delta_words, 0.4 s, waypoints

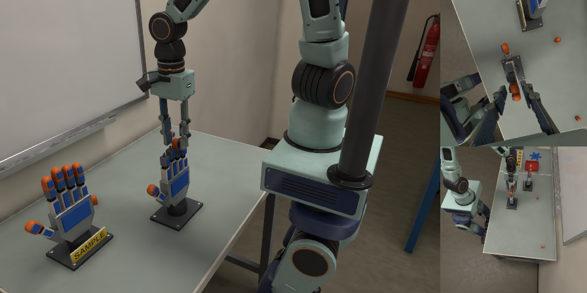R -112 405 776, 0 100 0, -88 0 47, 39. Base. Camera 644, 0 48 88, 100 -1 0

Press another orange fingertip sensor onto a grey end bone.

R left 51 up 32 away 4 cw 1 B500500500
